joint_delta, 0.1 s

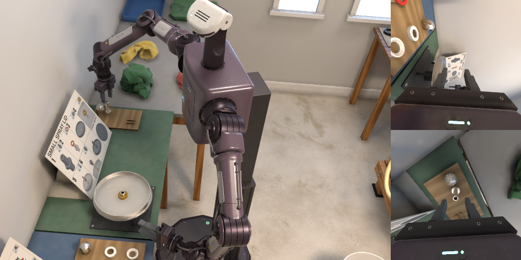R joints 76 74 -115 66 -53 11 -50, 393 -588 124, 0 0 -100, -69 -73 0, 44. L joints 17 61 -105 86 71 31 -27, 347 226 161, 74 -67 0, 0 0 100, 41. Torso joints 933. Base. Camera 440 1072 1476, -22 -69 -69, -97 25 5

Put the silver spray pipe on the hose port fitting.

R471476498472527513507500
